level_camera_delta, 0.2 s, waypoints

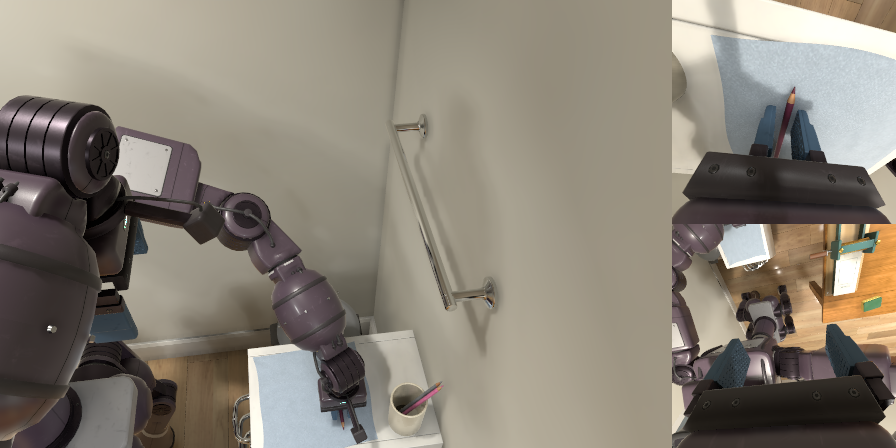R -209 446 334, 0 100 0, 14 0 -99, 94. L 19 1159 539, 0 100 1, -99 0 -14, 22. Camera 1173, 0 73 68, 100 -1 0

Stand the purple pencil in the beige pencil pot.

R500500500 L500499500500500500478
